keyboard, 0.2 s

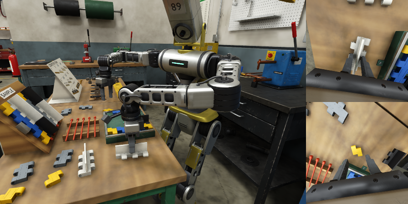R -266 316 948, 0 100 0, 49 0 87, 51. L -74 375 538, 0 100 0, -22 0 97, 24. Base. Camera 412, 1 34 94, 100 -2 0

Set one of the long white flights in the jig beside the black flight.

L> a1 f3
